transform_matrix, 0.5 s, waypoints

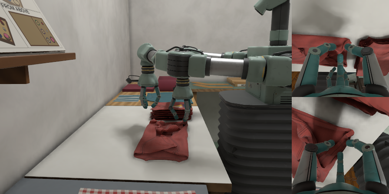R 394 -74 47, 0 0 -100, -99 13 0, 36, tips 0 -26 147, 22 13 147, -22 13 146. L 552 -74 105, 0 0 -100, 54 -84 0, 27, tips 0 21 147, 19 -11 146, -18 -11 146. Base. Camera 420 1055 368, 12 -97 -20, -99 -12 -2
right matrix: -0.129 -0.992 0.000 0.394 -0.992 0.129 0.003 -0.074 -0.003 0.000 -1.000 0.047; gripper: 0.036; thumb: 0.000 -0.026 0.147; index: 0.022 0.013 0.147; middle: -0.022 0.013 0.146
left matrix: 0.844 0.536 0.003 0.552 0.536 -0.844 0.003 -0.074 0.004 -0.001 -1.000 0.105; gripper: 0.027; thumb: 0.000 0.021 0.147; index: 0.019 -0.011 0.146; middle: -0.018 -0.011 0.146
base: 0.000 0.000 0.000

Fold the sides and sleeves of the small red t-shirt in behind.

right matrix: -0.129 -0.992 0.001 0.394 -0.992 0.129 0.003 -0.073 -0.004 -0.001 -1.000 0.021; gripper: 0.035; middle: -0.023 0.013 0.146
left matrix: 0.844 0.537 0.003 0.553 0.537 -0.844 0.003 -0.074 0.004 -0.001 -1.000 0.105; index: 0.019 -0.010 0.146; middle: -0.018 -0.010 0.146
